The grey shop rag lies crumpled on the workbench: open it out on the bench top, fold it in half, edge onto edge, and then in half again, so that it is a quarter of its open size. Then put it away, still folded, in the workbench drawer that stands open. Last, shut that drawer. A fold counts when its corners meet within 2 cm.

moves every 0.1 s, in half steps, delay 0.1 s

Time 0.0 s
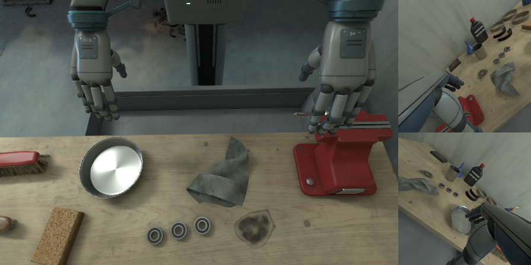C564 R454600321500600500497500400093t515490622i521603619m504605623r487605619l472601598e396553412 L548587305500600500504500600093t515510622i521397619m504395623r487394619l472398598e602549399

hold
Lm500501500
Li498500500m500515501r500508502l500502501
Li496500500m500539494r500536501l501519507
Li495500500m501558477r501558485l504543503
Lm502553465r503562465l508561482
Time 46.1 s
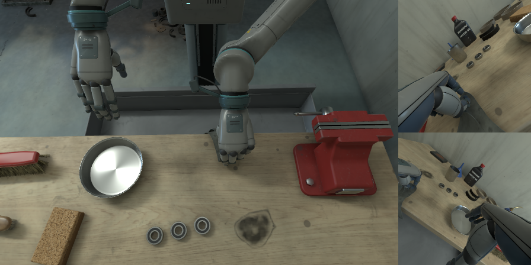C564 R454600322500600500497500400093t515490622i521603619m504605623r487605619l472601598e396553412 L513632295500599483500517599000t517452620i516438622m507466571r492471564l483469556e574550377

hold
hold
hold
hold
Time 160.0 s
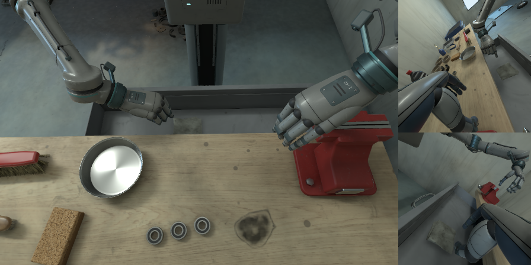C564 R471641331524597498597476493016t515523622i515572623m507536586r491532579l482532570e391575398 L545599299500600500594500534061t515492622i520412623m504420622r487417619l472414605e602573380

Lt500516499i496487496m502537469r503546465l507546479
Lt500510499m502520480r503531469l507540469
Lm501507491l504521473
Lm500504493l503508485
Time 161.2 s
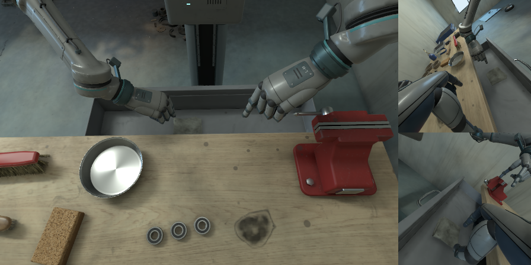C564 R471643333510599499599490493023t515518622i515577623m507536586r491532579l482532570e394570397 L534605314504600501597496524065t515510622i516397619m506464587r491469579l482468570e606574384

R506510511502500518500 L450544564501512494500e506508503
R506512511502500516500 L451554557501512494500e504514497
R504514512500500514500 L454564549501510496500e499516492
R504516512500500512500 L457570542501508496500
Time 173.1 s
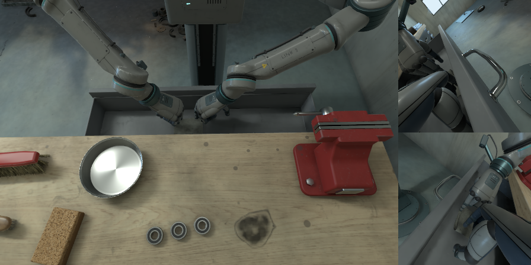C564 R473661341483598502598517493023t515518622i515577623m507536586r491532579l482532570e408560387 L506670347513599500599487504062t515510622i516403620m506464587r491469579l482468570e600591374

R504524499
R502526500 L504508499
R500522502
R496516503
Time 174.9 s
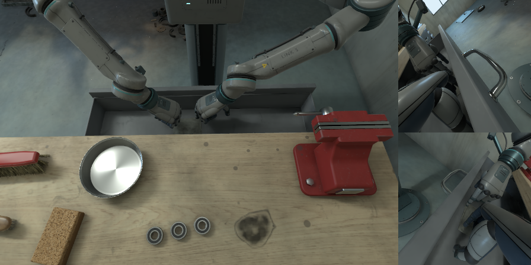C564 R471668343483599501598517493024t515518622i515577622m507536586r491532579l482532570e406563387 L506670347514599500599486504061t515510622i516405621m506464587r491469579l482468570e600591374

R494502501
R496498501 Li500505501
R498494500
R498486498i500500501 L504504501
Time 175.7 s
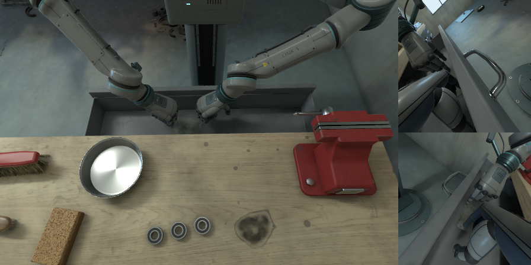C564 R468663343483598501598517493023t515518622i515576623m507536586r491532579l482532570e404561390 L506668347515599501599485504059t515510622i516409622m506464587r491469579l482468570e600590374

R475444495 L520436497i500489497e519480520
R477450495 L522438497i499490497e523484523
R481460497 L522450495
R488480500 L514472496
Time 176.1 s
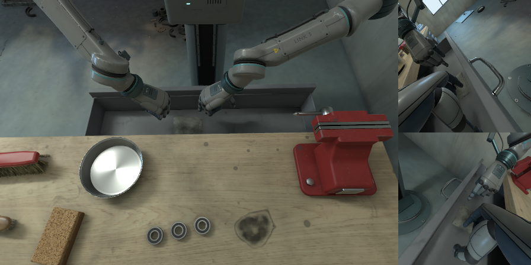C564 R464651342483599501598517493023t515518622i515576623m507536586r491532579l482532570e400558397 L510656347515599500599485504064t515510622i516399619m506464587r491469579l482468570e604586378

R496494499 Li500499500
hold
hold
hold
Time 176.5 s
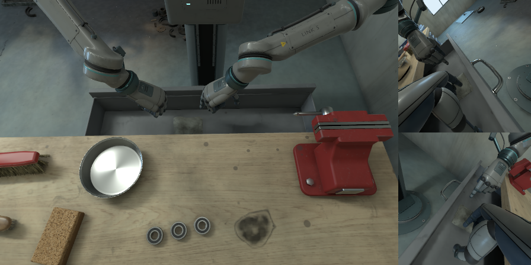C564 R462649342483598501598517493023t515518622i515576623m507536586r491532579l482532570e399558399 L512652347515599501599485503065t515510622i515397618m506464587r491469579l482468570e606584380

hold
R508490503498500500500t500505500i500496500 L510482499500498502500
R517480506496500501500 L522462495499494504500
R528468510494502503500t500505500 L531442494499492506500
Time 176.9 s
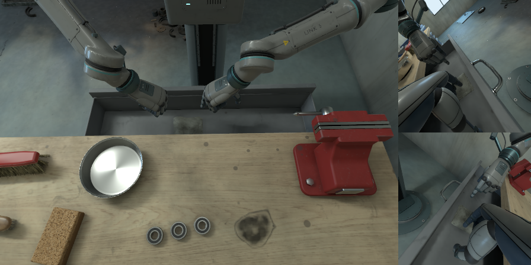C564 R463647342482598501598518493021t515520622i515575623m507536586r491532579l482532570e400557399 L513650346514599501599486505065t515510622i516397619m506464587r491469579l482468570e606584381

R534462515495502505500t500504500i500497500 L540428494499490508500
R543464520497500505500t500504500i499497500 L543424492499486508500
R552470527497500505500t500504500i500498500 L543426490499486508500
R560482538497502505500t500504500i500498500 L539438489499486506500
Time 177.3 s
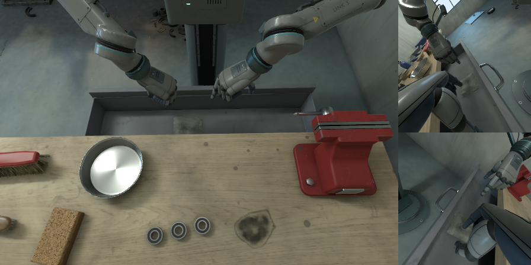C564 R471640346479598497598520492014t515525622i515571623m507536586r491532579l482532570e404550401 L522634345508600500599492514065t515510622i516397619m506464587r491469579l482468570e614581390

R567494549499500506500t500505500i500497500 L538446485499486506500e519502532
R570500553501500506500t500505500 L536450485501486504500e515508524
R568500553501500504500t500505500i500497500 L534452485501486504500e511504521
R566500553501500504500t500505500i500497500 L534454485501488504500
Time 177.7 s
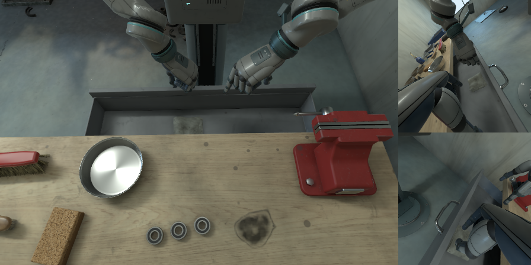C564 R486638357475597497596525491007t515530622i515568623m507536586r491532579l482532570e415541401 L530622342504600500597496524065t515510622i516397619m506464587r491469579l482468570e618582398

R566504555501500504500t500504500i501496500 L535452487499488504500
R556518555501500504500t500504500i501496500 L527462490498488502500
R544532554498500502500t500504500i501495500 L521472491500490502500
R523546547496500499500t500504500i501495499 L509486495
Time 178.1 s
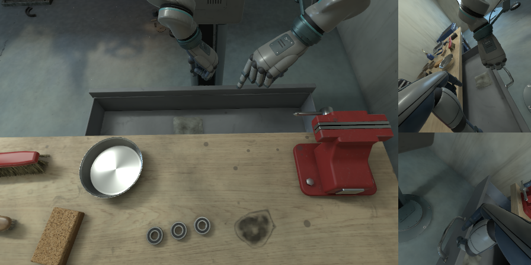C564 R499641369471596497595529491000t515535622i516564622m507536586r491532579l482532570e430534402 L536613339501600500594499533065t515510622i516397619m506464587r491469579l482468570e620582403

R508556541494500497500t500504500i500495499 L502496498
R502558532494500497500t500504500i500496499
R503554522494500497500t500505500i500499500
R502552512494500497500i500499500
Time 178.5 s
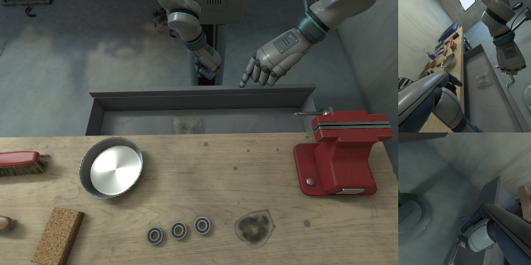C564 R501653377472596492596527490000t515539623i516558621m507536587r491532579l482532570e444530402 L537611339501600500594499534065t515510622i516397619m506464587r491469579l482468570e621581403

R499546504495500497500t499505499i500499500
R498536500495500497500i500497499
R498526500495500497500i501496499
R500514500
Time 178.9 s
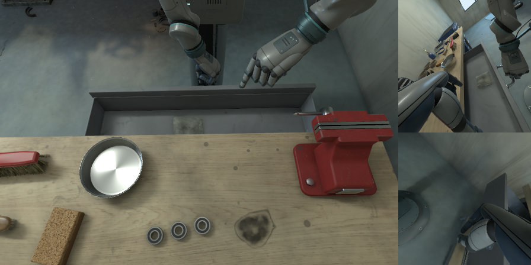C564 R501662378474596489596525489000t516540623i517556621m507537587r491532579l482532570e457531400 L537612338501600500594499534065t515510622i516397619m506464587r491469579l482468570e621581403

R500504500i500499500
hold
Ri500498500
R500500498t500505498i500499500r500500499
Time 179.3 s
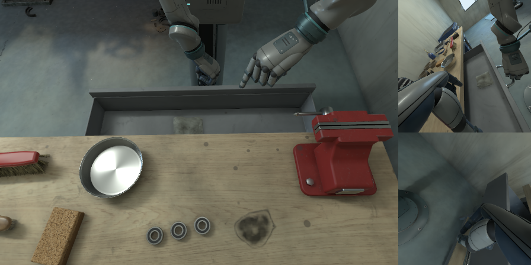C564 R501663378475596489596524488000t515540623i517555621m506537587r491532579l482532570e460532399 L537612338501600500594499534065t515510622i516397619m506464587r491469579l482468570e621581403

R501500494t500508497i501496499m500498497r500499496l501500498
R500500486m500498496l501499496
R499500478m500498496r500499496
R500502470500502498500m500498496r500499496l501499497
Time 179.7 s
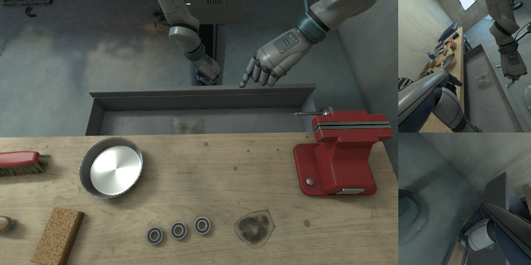C564 R501663376475596489596524488000t516541622i518553620m506537586r492531576l482532567e459532398 L537612339501600500594499534065t515510622i516397619m506464587r491469579l482468570e621581403

R499500464495510493500m500498496r500499496l501500498
R500498454488518486500i500497499m500498496r500499496l501500498
R499500448483522480500t500517493i502487495m500498496
R497500450483522478500t503531483i505473486m500498496r500500496
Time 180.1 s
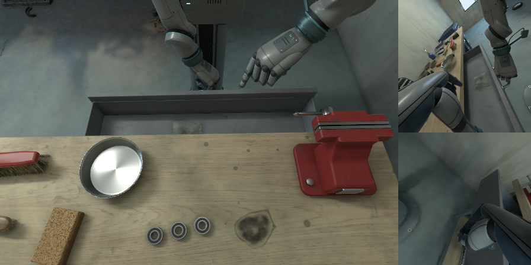C564 R502663368481597485596516479000t517542622i518553620m506536583r492530573l483531564e459534396 L537611339501600500594499534065t515510622i516397619m506464587r491469579l482468570e621581403

R495500452485522478500t506541472i508464476m500499496r500499496l500500498
R496502456485524476500t505538476i507467479m501499496r500499496l501500497e518512485
R494502458486524476500t503526486i504479489m501499496r500499496l501500497e515516480
R494502460486522476500t502522489i503484492m501499496r500500497l501500499e504520473
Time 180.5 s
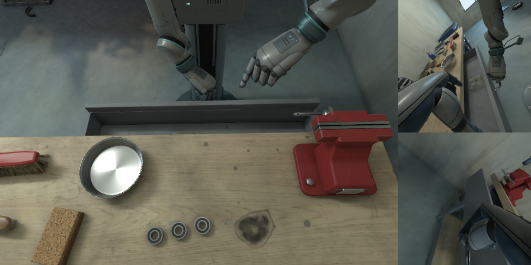C564 R502663358495597476592496462000t515542622i518549619m506535581r492529569l483531561e463535394 L537611339501600500594499534065t515510622i516397619m506464587r491469579l482468570e621581403

R494502460486522476500t502519491i502487494r500501499l500500501
R493502463488524475500t504529484i505478488l500500502
R495502462488524475500t507541472i508465476m500499496r500500497l501500500
R497502462486522476500m500499496r500500496l501500498
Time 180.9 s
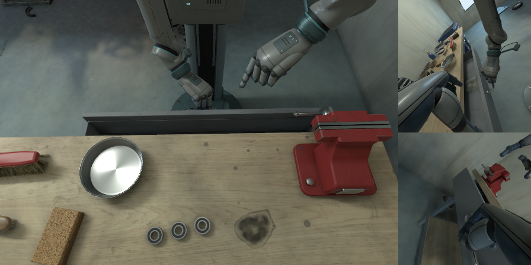C564 R501664350508594468582476448000t515542622i518550619m507536580r492530569l483531561e462540388 L537611339501600500594499534065t515510622i516397619m506464587r491469579l482468570e621581403

R495502462486522476500t506534479i506472483m500499496
R495504464488522475500t502507498i500499500m500498497r499500499l500500501
R495504462488524473500t502501500i499505502m501498501r499500504l500501506
R495504462488524473500m500499504r499501508l500501509
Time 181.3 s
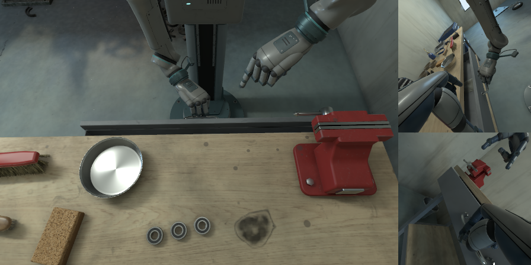C564 R501664342518589457566457438000t514541623i518549619m506535578r492529566l483531559e461547380 L537611339501600500594499534065t515510622i516397619m506464587r491469579l482468570e621581403

R497504462488522475500i500504501m500500506r500501508l500501509
R497504462486522476500t500505498i500501500m500501505r500501505
R497502462486524476500
R497502462489522477500t500507497i500500499
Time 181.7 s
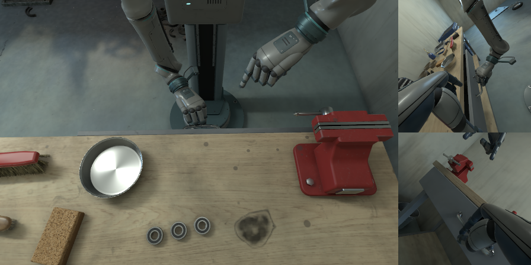C564 R500664334526580446544440433000t515539623i518550619m506535582r492531576l482531568e459557373 L537611339501600500594499534065t515510622i516397619m506464587r491469579l482468570e621581403

R498502460492514483500t500508497i500499499m500500501r500500497l501500499
R498502460497508490500m500499499r500499496l501500498
R498500458m500499498r500499496l501500497
R498500460i501500500m500499498r500499496
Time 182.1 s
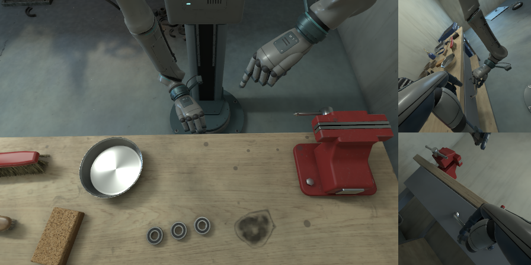C564 R500665326529574440531433433000t515540623i518550618m506535581r492530574l483531566e459563369 L537611339501600500594499534065t515510622i516397619m506464587r491469579l482468570e621581403

R499500466l501500498
R501500476m501499498r500500497
R500500488
Rt500506498
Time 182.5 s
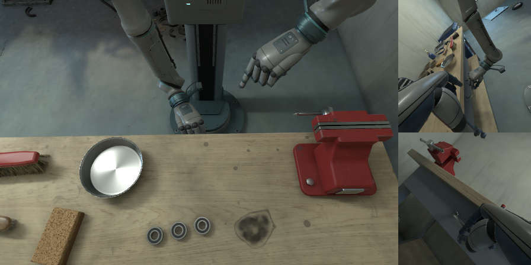C564 R499665319529574440531433432000t515540623i519550619m506535580r492530572l483531564e457564369 L537612338501600500594499534065t515510622i516397619m506464587r491469579l482468570e621581403

Rm500499499
hold
hold
Ri500501500
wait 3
R501500496
R503500494
R503500492
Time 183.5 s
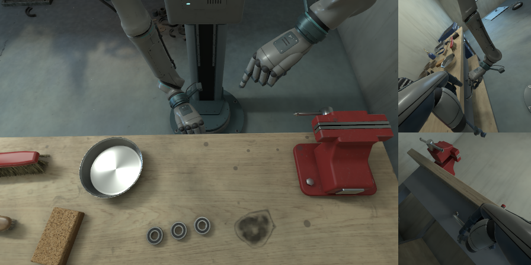C564 R499665319529574440531433433000t515540623i519550618m506534579r492530571l483531563e457564369 L537611339501600500594499534065t515510622i516397619m506464587r491469579l482468570e621581403

R503500490
R500500488
R500500488
R500500488
